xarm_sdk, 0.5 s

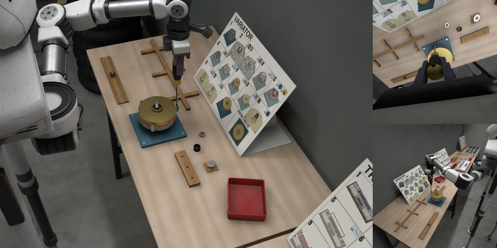R 643 212 1084, 1 0 -100, -16 -99 0, 31. Base. Camera 248 -831 1982, 26 64 -72, 93 -36 3
arm.set_servo_cartesian([643.4, 211.6, 1083.7, 180.0, -0.3, -9.2])
arm.set_gripper_position(239)
base.move(0.0, 0.0, 0.0)

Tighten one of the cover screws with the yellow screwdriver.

arm.set_servo_cartesian([644.9, 214.2, 1094.6, 179.9, 0.0, 30.7])
arm.set_gripper_position(0)
